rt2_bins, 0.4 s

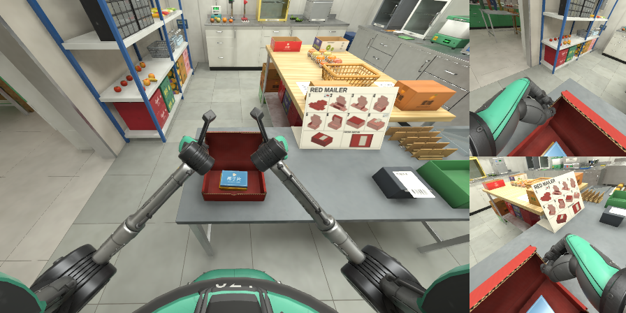R 512 -111 189, 59 30 -75, 42 -91 -3, 0, tips 17 38 124, 19 54 126, 4 49 123, -12 45 120, -27 49 109. L 515 108 189, 60 -31 -73, -46 -89 1, 0, tips 18 -38 124, 22 -53 126, 5 -49 124, -12 -45 121, -28 -49 109. Base. Head -1 45. Camera 107 -1 587, 67 -1 -74, -1 -100 0

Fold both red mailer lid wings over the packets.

0 122 128 124 127 115 128 255 128 127 129 128 128 128 128 129 128 128 129 129 128 128 128 123 129 125 126 117 129 255 128 128 128 128 128 128 128 127 128 128 128 128 128 128 128 128 128 128 128 128
